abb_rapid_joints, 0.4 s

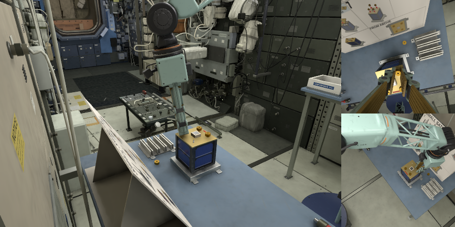R joints 21 55 67 4 68 2, 899 -308 974, -14 13 -98, -43 -90 -6, 16. Torso joints 152. Camera 1262 250 1327, -45 -79 -42, -87 50 -1
MoveAbsJ [21.0,54.9,67.1,4.4,68.0,2.2], vmax, fine, tool0;
g_MoveTo 16.1;
Set_torso [152.3];

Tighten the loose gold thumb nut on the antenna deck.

MoveAbsJ [21.1,54.7,67.5,4.6,67.5,39.3], vmax, fine, tool0;
g_MoveTo 6.3;
